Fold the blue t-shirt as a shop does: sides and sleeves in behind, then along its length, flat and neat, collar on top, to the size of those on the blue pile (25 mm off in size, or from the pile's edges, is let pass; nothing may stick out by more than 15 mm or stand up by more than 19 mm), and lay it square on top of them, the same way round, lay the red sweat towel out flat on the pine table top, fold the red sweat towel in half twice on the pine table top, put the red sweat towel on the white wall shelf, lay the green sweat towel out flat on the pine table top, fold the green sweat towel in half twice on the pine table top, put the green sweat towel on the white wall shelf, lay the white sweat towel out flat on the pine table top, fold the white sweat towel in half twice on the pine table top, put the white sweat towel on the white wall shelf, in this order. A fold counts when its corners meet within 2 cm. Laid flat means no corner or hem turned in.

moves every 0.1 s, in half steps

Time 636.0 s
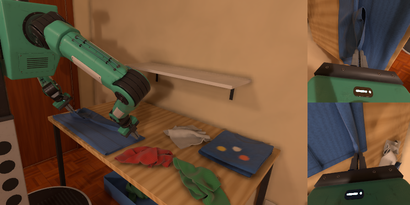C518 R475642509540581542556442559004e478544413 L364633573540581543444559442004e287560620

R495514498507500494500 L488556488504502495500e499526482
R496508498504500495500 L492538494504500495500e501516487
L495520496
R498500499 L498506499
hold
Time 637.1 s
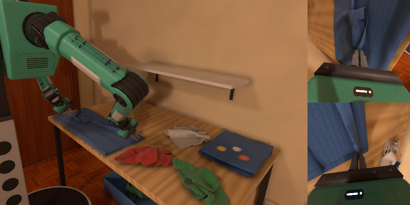C518 R475643510541580544555440558004e477546413 L365637575541580543444560442004e287562618

R506486507496500505500 L531452533493500506500
R508484508495500507500 L535450539492500508500
R509486508496500505500 L535452539493500506500
R509486508494500504500 L537454540493500506500e520460528
R509484510494500504500 L537454540492500508500e524458530
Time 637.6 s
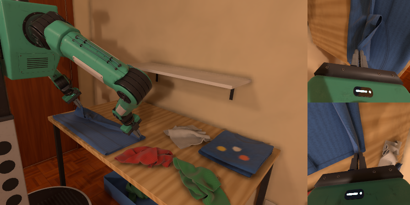C518 R478639512537584539558446561004e479543414 L375624585536586537441552438004e290552625

R510484513493500506500 L539454541492498508500e523460527
R511482514492500508500 L538454543492498509500
R511480514492500508500 L540454544490500509500
R513480515492500508500 L540456544490500509500
R515480515492502508500 L542458544490500509500
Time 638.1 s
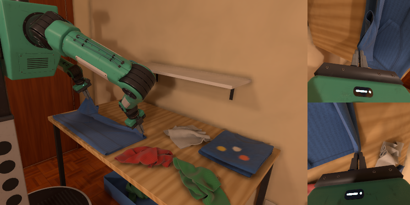C518 R482635516531589533561454564004e482540418 L387612597528591530437541434004e296541632

R515482515492502508500 L542464544490500509500
R513486516492500508500 L541470546492500509500
R511490514492500508500 L543480547492500509500
R512494512492500508500 L548494549490500509500e540480509
R511498514493500506500 L552506555490500509500
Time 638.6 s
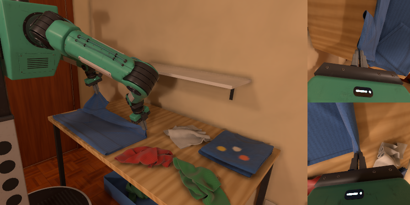C518 R486632520525593526564464567004e485538423 L400607611520596521434529431004e304534635

R511502514493500506500 L554518561489500510500
R510502513493500506500 L554526561489500510500
R509500510493500506500 L547524551492500509500
R506500507495500507500 L535518539492500508500
hold
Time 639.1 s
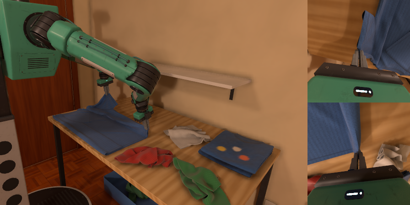C518 R489634523519596521566471569004e487538428 L412613624511599512432516429003e317535634

R496498498500500500500 L495496496501500498500
R492496492502500496500 L473480473504500495500
R490494489504500495500 L455470454507500494500
R488492488504500495500 L442466442508500492500e456486507
R488494488503500497500 L438470436508500492500
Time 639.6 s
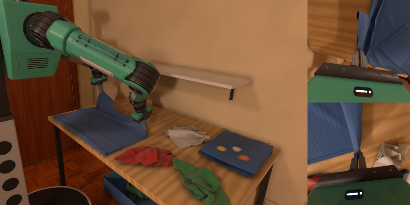C518 R487633521522595524565468568004e486538426 L403607614517597517433524430003e309533635

R486496487504500495500 L445480441508500492500
R488500488505500493500 L449494447508500492500
R488504488507500494500 L453512453509500493500
R488508488507500494500 L456528455510500491500
R486514487508500492500 L458540456508500491500
